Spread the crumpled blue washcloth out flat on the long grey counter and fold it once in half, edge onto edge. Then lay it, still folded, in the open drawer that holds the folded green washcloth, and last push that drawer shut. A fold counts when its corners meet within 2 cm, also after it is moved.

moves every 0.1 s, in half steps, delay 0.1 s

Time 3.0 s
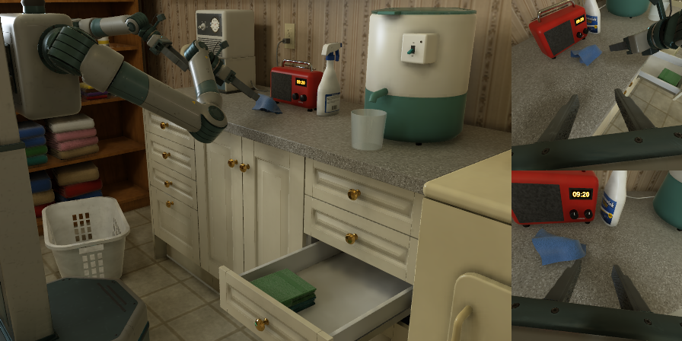C519 R499589718577561520526498403060e458592634 L435568752576561480481492402070e306534799

R480502655505514491500 L479518545504524468500
R481502652505512491500 L480516542505524470500
R485502614503510492500 L486510534506518476500
R492500566
R496502523 L498500505
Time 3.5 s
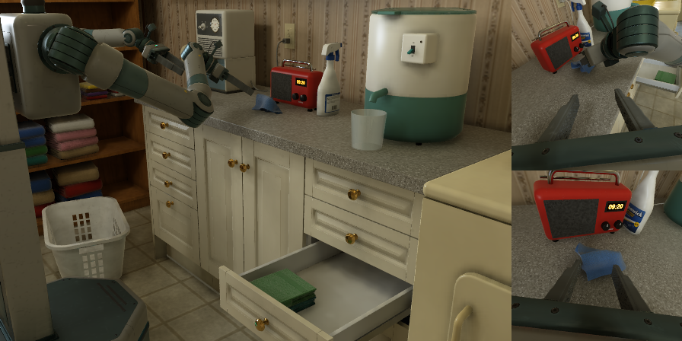C519 R496589745582556514517499401060e447587658 L431571761583547470467499406070e293541799

hold
R501500497
L499498498500500500500
L497498499
hold
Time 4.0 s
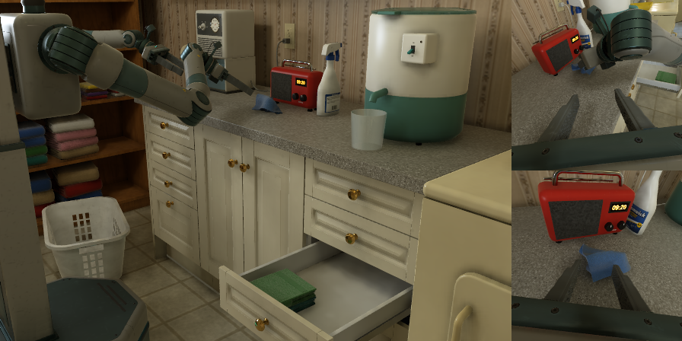C519 R496589746582556514517500402060e447587659 L432571761583547470466500406070e292542799

hold
hold
hold
R500496494 L500496494
R501496493 L501496491
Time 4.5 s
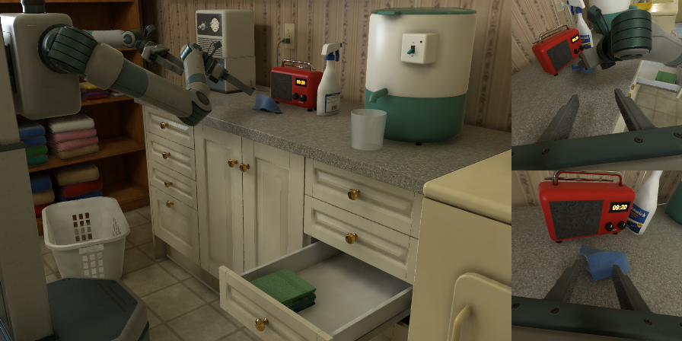C519 R496589746582556514517500402060e447587659 L431571761583547470466500406070e292542799

hold
hold
hold
R499498496
hold
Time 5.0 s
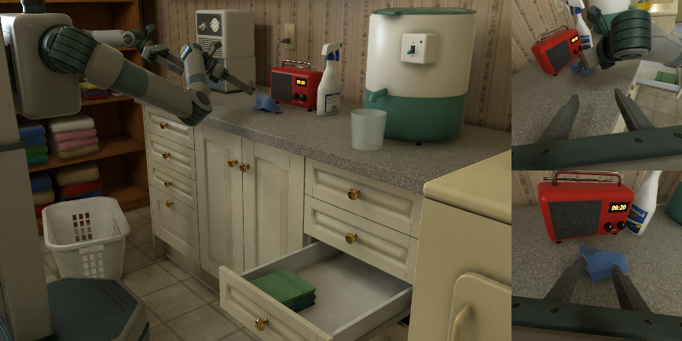C519 R496589745582556514517500402060e447587659 L432571760583547470466500406070e293542799

R500500496
R513518499
R525538503e503508490
R532556504502500499500e501514487
R529562503
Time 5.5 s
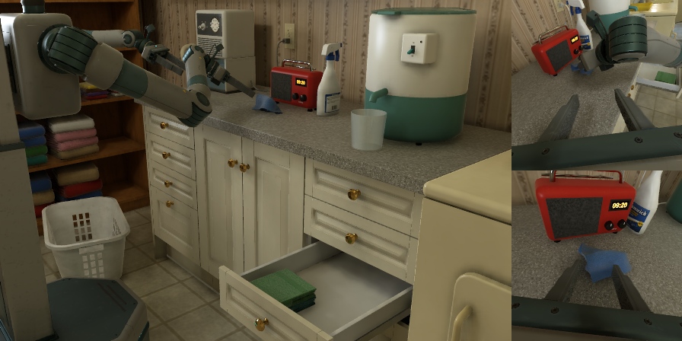C519 R499594746582556514517500401060e447588657 L432571760583547470466500406070e293542799

R522560500
R511554500
R504536499
R501520497500498500500
hold
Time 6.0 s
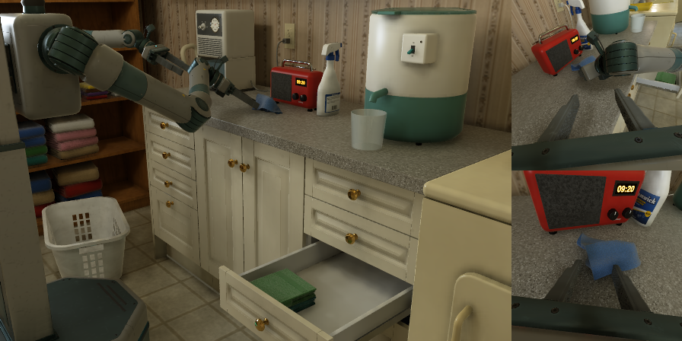C519 R502604747582556514517500402060e446592655 L432571760583547470466500406070e293542799

hold
hold
hold
hold
R499496498
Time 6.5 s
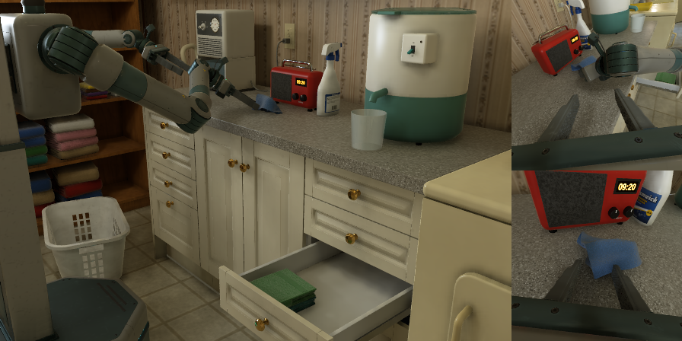C519 R502604746582556515518500402060e446592655 L432571760583547470466500406070e293542799

R497496499
hold
hold
hold
hold
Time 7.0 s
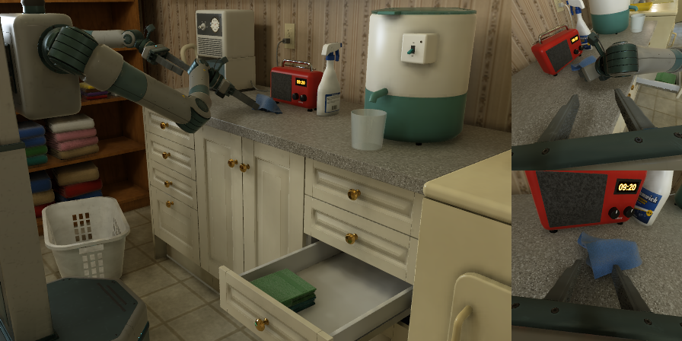C519 R501604747582556515518500402060e446592655 L432571760583547470466500406070e293542799

R499502498
R501506497
R501512497
R500512496
R500514496
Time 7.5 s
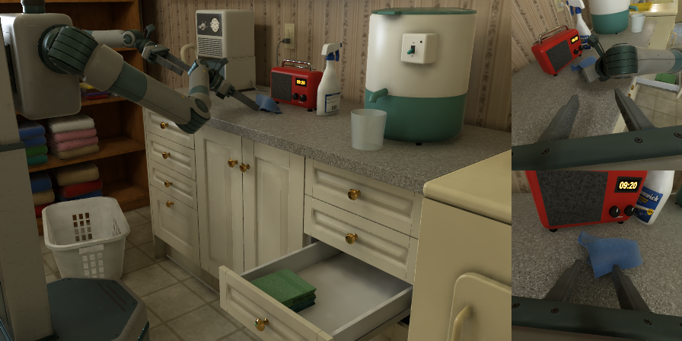C519 R502606747582556515518500402060e446592655 L432571760583547470466500406070e293542799

R500512496500502500500
R501514497
R499498498500500500500
hold
hold
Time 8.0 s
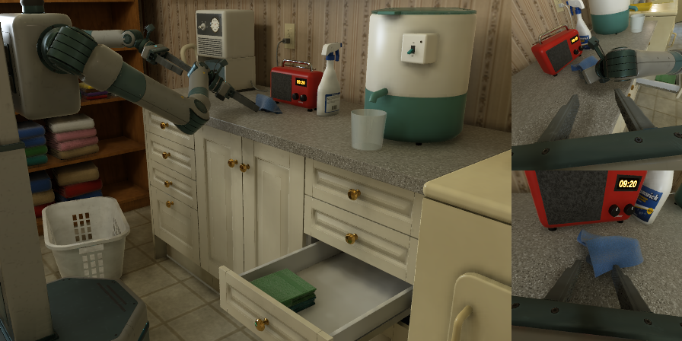C519 R502606747582555515518500402059e445593655 L432571760583547470466500406070e293542799

hold
hold
hold
R499498496501500502460
R499498496501500502460
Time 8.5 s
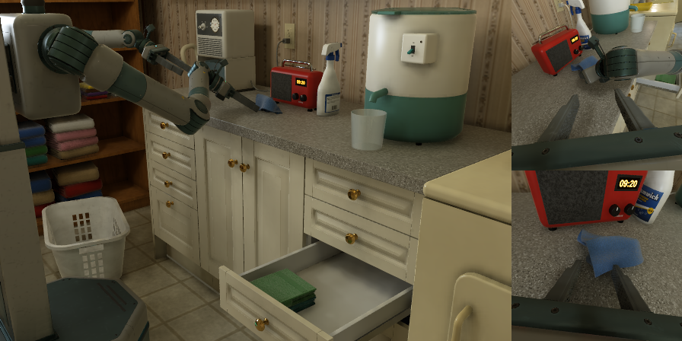C519 R502606747582555515518500402043e445593655 L432571760583547470466500406070e293542799

R500498496501502502460
R501498497500500500490
R499498498500500500495
hold
hold
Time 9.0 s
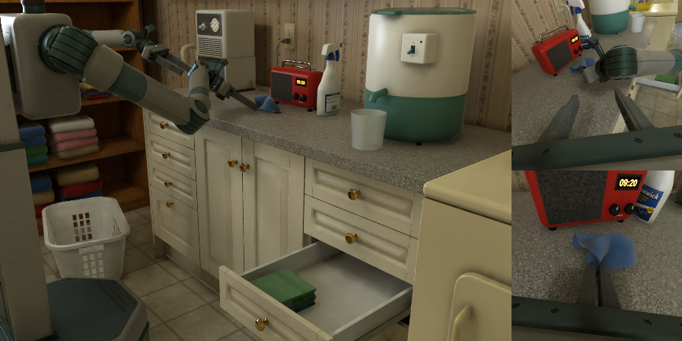C519 R502606747582556515518500402005e445593655 L432571760583547470466500406070e293542799

hold
hold
hold
hold
Re509488501
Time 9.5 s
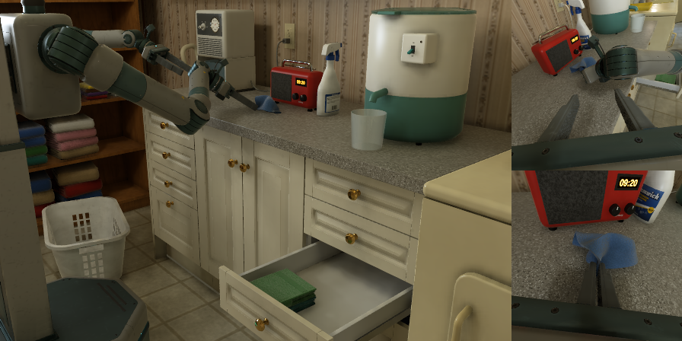C519 R502606747582556515518500402005e445593655 L432571760583547470466500406070e293542799

Re528468495
Re545446493
Re553432492
Re552426494
Re549422498
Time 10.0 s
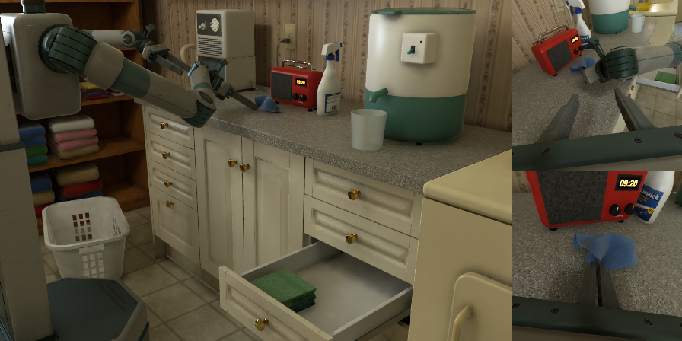C519 R501606747582555515518500402005e451587654 L432571760583547470466500406070e293542799

Re545420499
Re540418503
Re535416505
Re529414508
Re524412512
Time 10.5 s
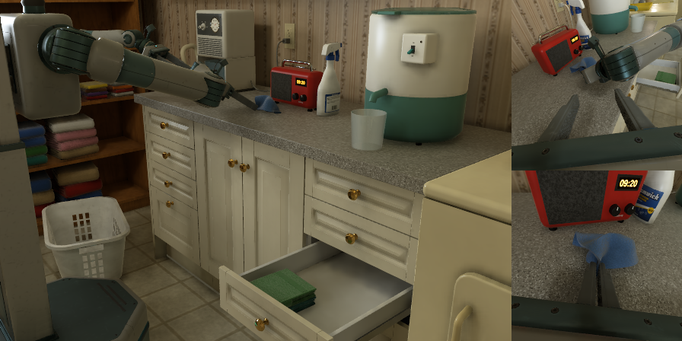C519 R501606747582555515518500402005e461568653 L432571760583547470466500406070e293542799

Re519412514
Re513412516
Re507410519
Re502408525
Re496414527
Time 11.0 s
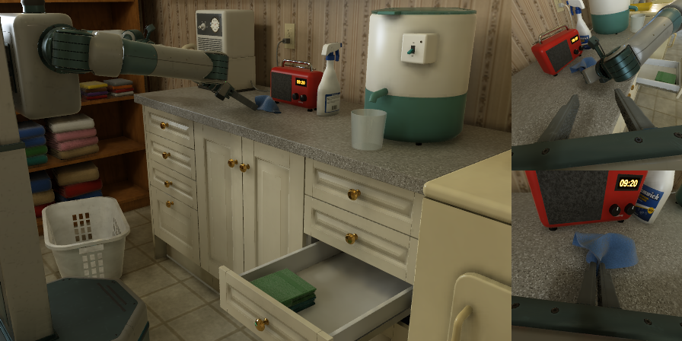C519 R501606747582555515518500402005e464553655 L432571760583547470466500406070e293542799

Re490416530
R500494496e485414532 L500496496
R500464496e487416522 L501496487
R500426496e493416509 L502494478
R498392494e499418496 L501494470
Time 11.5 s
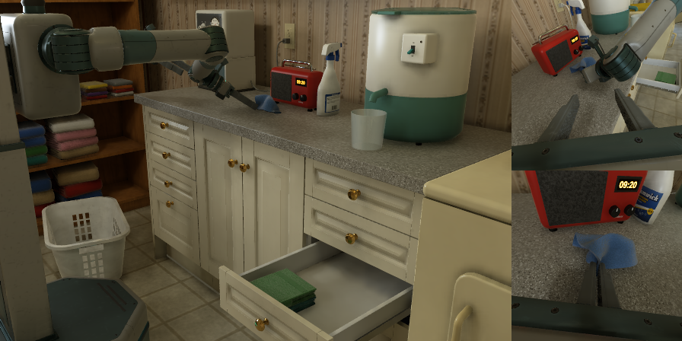C519 R502602747582556515518500402005e463532659 L432571759583547470466500406070e293541799

R494376491499502503500 L502492467
R484374481500508511500 L501490465
R471376471501514523500 L501492465
R458382459503520533500e502428478 L501492465
R446386451502524542500e500428474 L503492464
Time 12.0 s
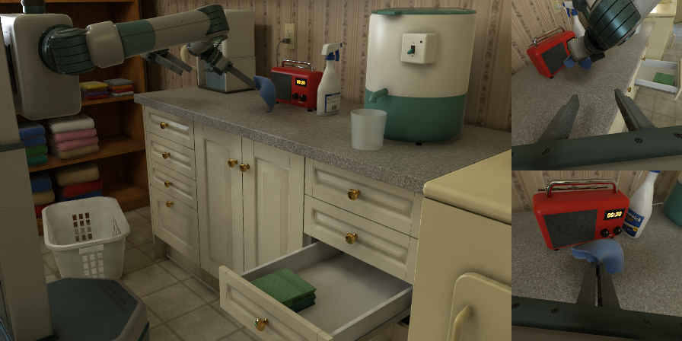C519 R498579743577563511512502401005e464516655 L432570753583547470466500406070e295542799

R441390444503528546500e498432475 L503492464
R436390442502530549500 L501492465
R434390443502530549500e491436478 L501492465
R434390443502530549500e489434478 L502492467
R432390443502528549500e487436479 L504492466
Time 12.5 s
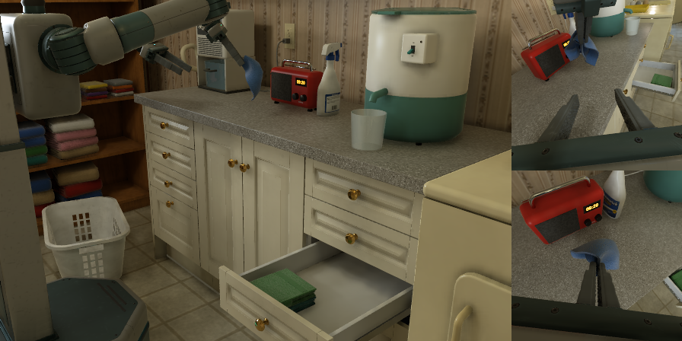C519 R486557733554584500492505400005e464502648 L433569747583547470466500406070e298542799

R432388443502528549500e481426480 L501492465
R432388443502528549500e472414474 L501492465
R433390445502528549500e468410474 L502492467
R449416458502522536500e474434483 L500494474
L500496483
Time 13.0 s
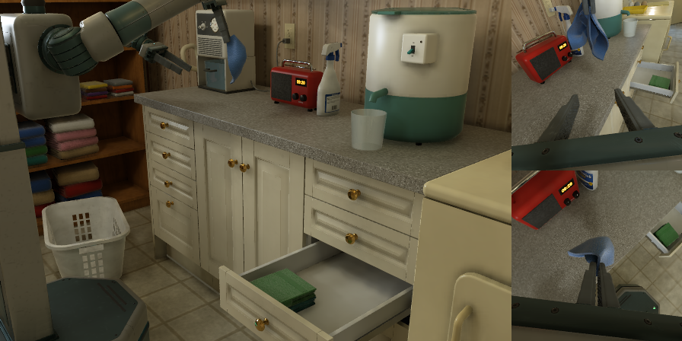C519 R473536723524597494473501404004e459486642 L433567741583547470466500406070e302542799

R489480489
hold
hold
hold
R498498494
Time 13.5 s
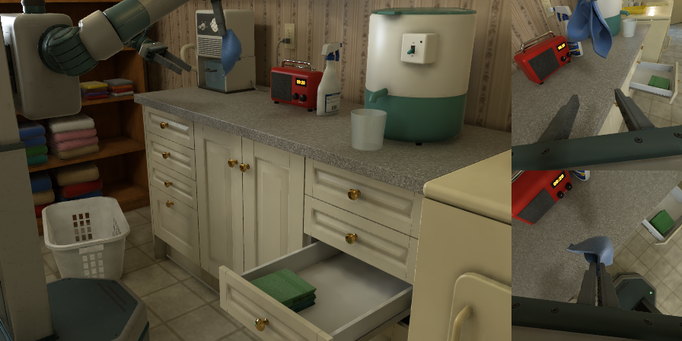C519 R472534722520598494471500404004e458484642 L433567741583547470466500406070e302542799

hold
hold
hold
hold
hold
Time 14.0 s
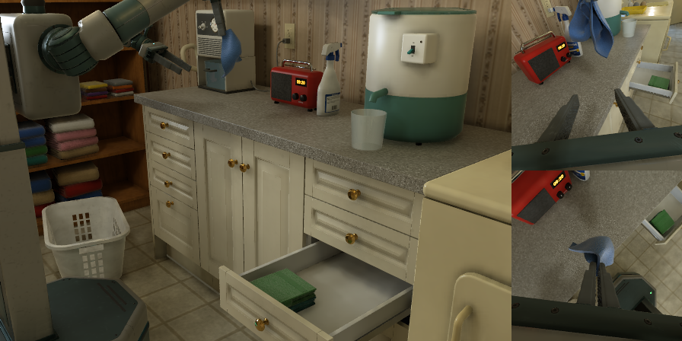C519 R472534722520598494471500404004e458484642 L433567740583547470466500406070e302542799

hold
hold
hold
hold
hold
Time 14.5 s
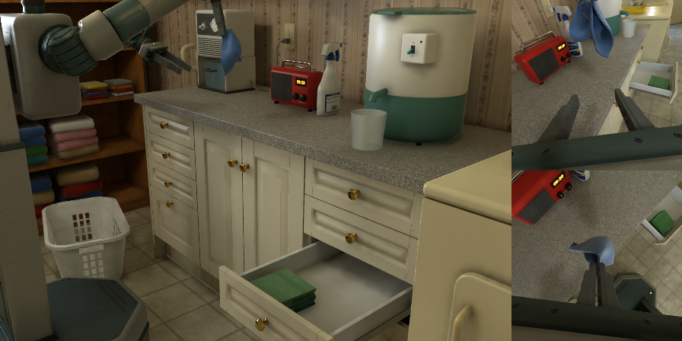C519 R471534722520598494471500404004e458484642 L433567740583547470466500406070e302542799

hold
hold
hold
hold
hold
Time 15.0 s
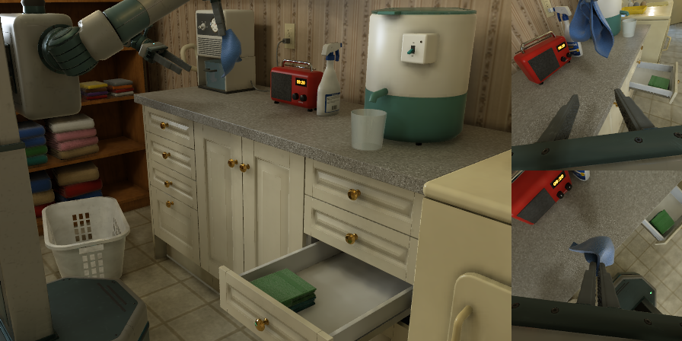C519 R471534722520598494471500404004e458484642 L433567740583547470466500406070e302542799

hold
hold
hold
hold
hold
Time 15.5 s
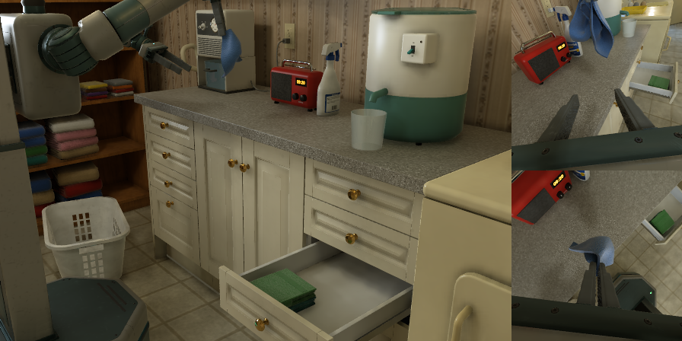C519 R471534722520598494471500404004e458484642 L433567740583547470466500406070e302542799

hold
hold
hold
hold
hold
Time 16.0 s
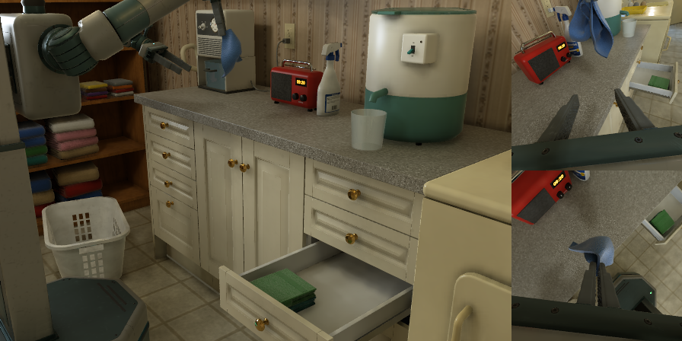C519 R471534722520598494471500404004e458484642 L433567740583547470466500406070e302542799

L527500472498492490490e536546494
L554500448495484478500
L579498423494478468500
L591496416491474463500
L592492413492472458500
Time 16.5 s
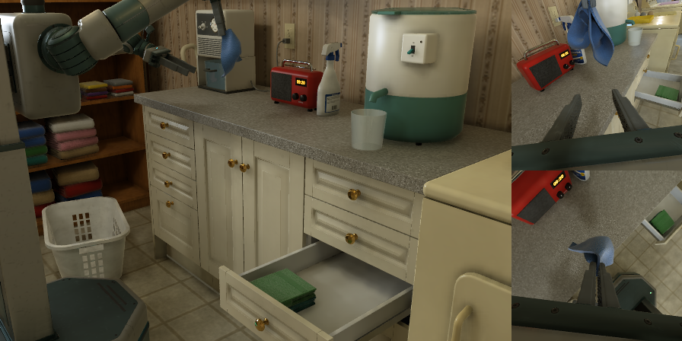C519 R472534722520598494471500404004e459484642 L443568731591535477475502403060e315559796

L592490413491472456500
L588490424491474461500
L586494435493476466500
L581498455495484478500
L576502469
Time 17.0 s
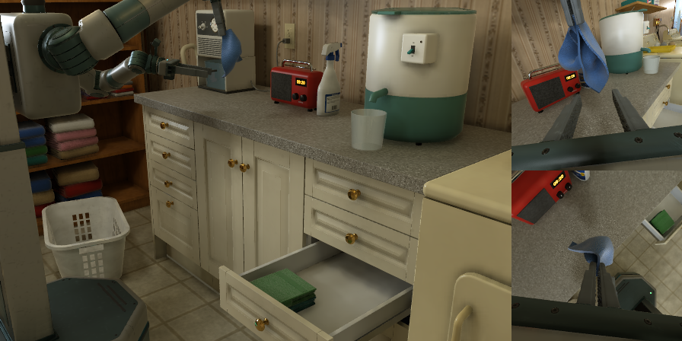C519 R472534722520598494471500404004e459484642 L461567717599511491491500400060e337589777

L571502484500496494500
L567504490
L549502493
L529500497
hold
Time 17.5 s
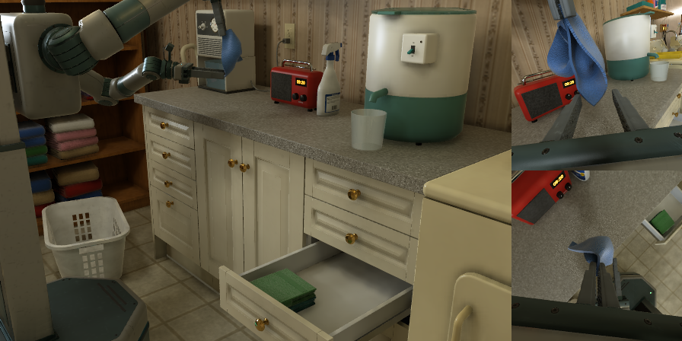C519 R472534722520598494471500404004e459484642 L473568715599508493493500400060e346592771

hold
hold
hold
hold
hold
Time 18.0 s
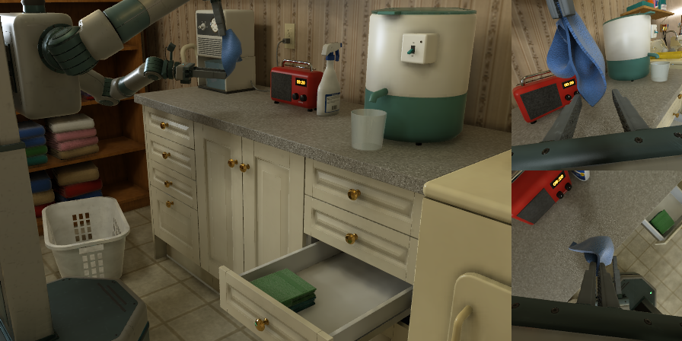C519 R472534722520598494471500404004e459484642 L474568715599508493493500400060e346592771

L496498501
hold
hold
hold
hold
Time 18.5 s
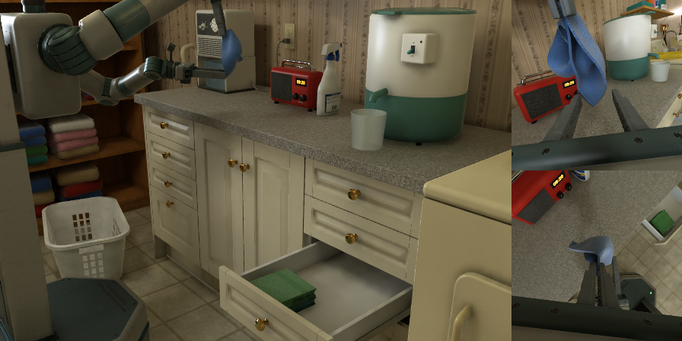C519 R472534722520598494471500404004e459484642 L474568716599508493493500400060e346592771

hold
hold
hold
hold
L499498498500500500460
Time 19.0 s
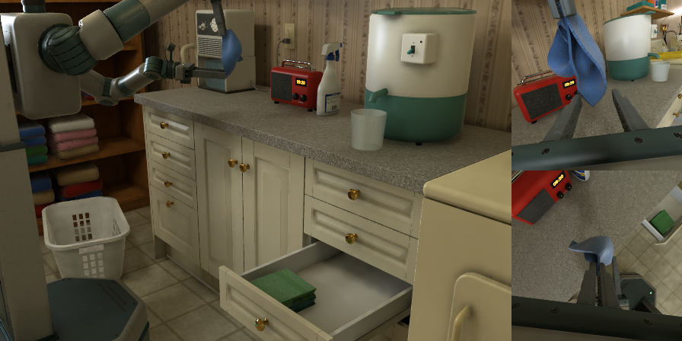C519 R472534722520598494471500404004e459484642 L474568716599508493493500400060e346592771

L499498498500500500460
L499498498500500500460
L497498499500500500479
hold
hold
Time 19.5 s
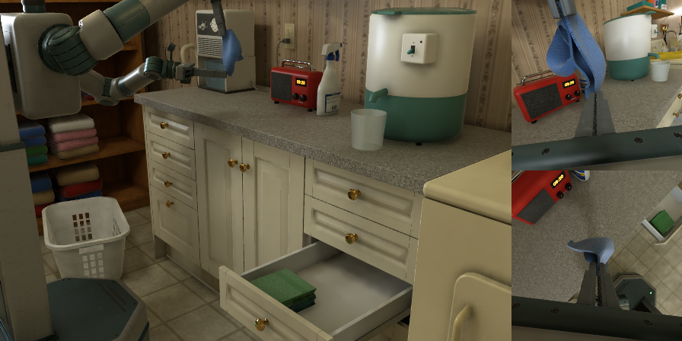C519 R472534722520598494471500404004e459484642 L474568716599509493493500400002e346592771

hold
hold
hold
hold
L499498498
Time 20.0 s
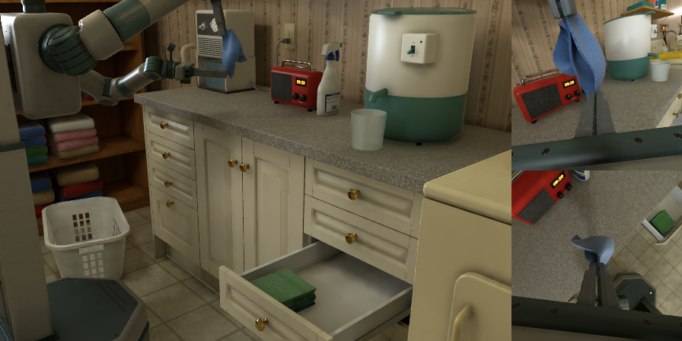C519 R472534722520598494471500404004e459484642 L474568716599509493493500400002e346592771

hold
hold
hold
hold
hold
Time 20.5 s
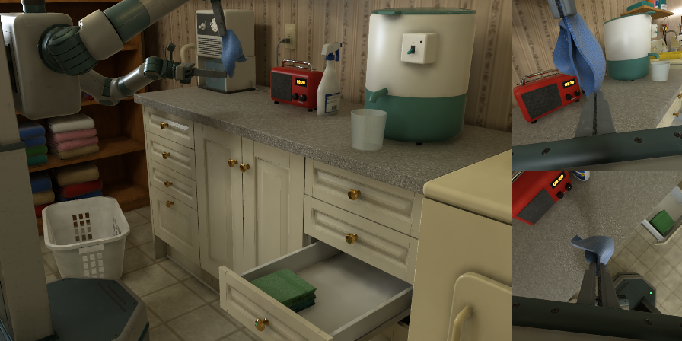C519 R472534722520598494471500404004e459484642 L474568716599509493493500400002e346592771

hold
hold
L497498499500500500540
L497498499500500500540
L497498499500500500540
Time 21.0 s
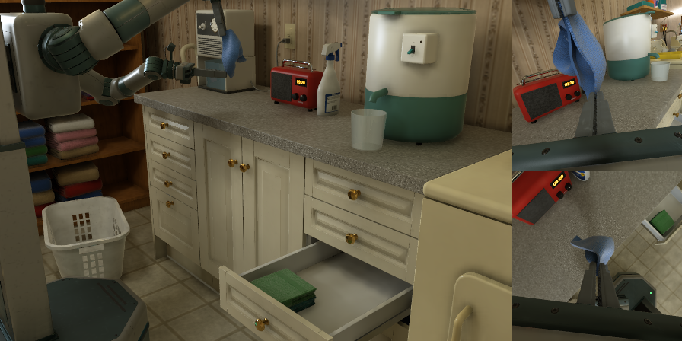C519 R472534722520598494471500404004e459484642 L474568716599509493493500400032e346592771

L499498498500500500534
hold
hold
hold
hold
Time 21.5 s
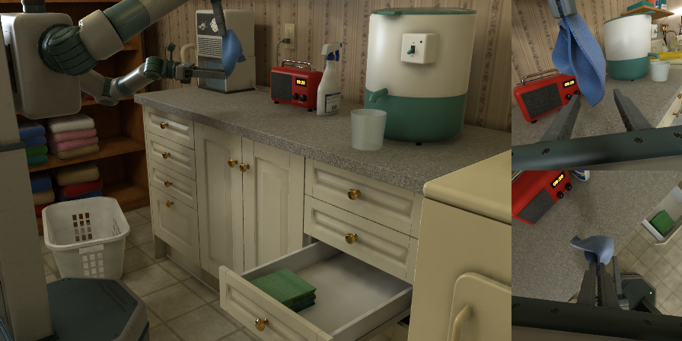C519 R472534722520598494471500404004e459484642 L474568716599509493493500400066e346592771

hold
L502498499
L508498499
L515498500
L519496499
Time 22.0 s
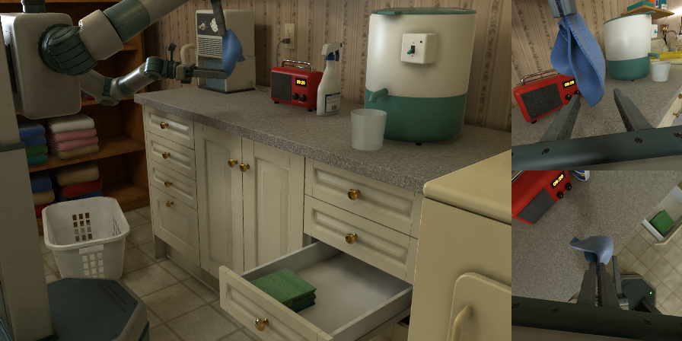C519 R472534722520598494471500404004e459484642 L475568716599509493493500400066e347592771

L516496498
hold
hold
L499498498
hold
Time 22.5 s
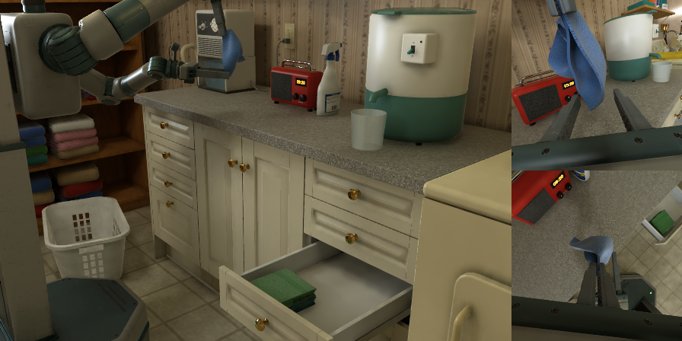C519 R472534722520598494471500404004e459484642 L477568716599509493493500400066e348591770

hold
hold
hold
hold
hold
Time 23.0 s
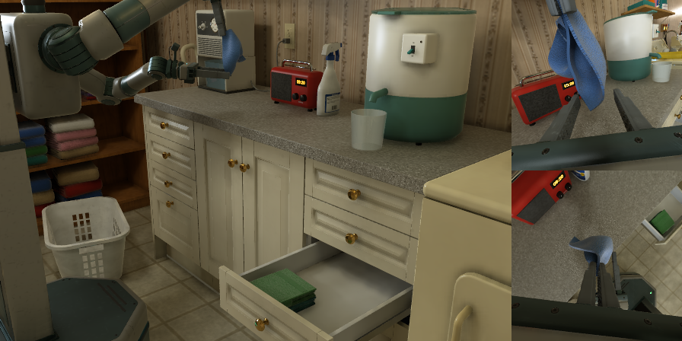C519 R472534722520598494471500404004e459484642 L477568716599509493493500400066e348591770

hold
hold
hold
hold
hold
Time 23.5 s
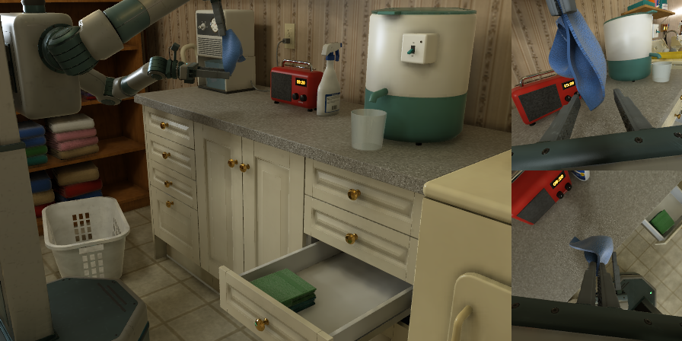C519 R472534722520598494471500404004e459484642 L477568716599509493493500400066e348591770

L497498499500500500460
L497498499500500500460
L497498499500500500460
L499498498500500500490
L499498498500500500493
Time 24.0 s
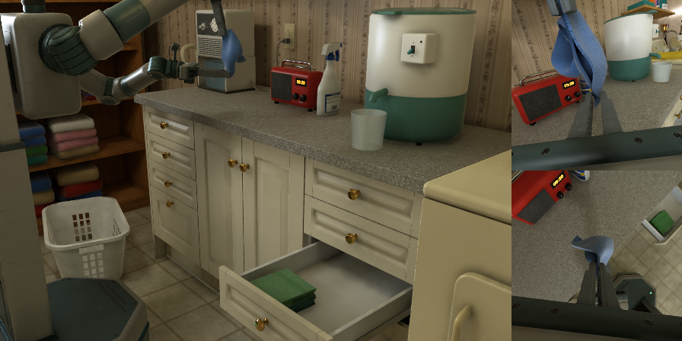C519 R472534722520598494471500404004e459484642 L477568716599509493493500400012e348591770

L499498498500500500494
hold
hold
hold
hold
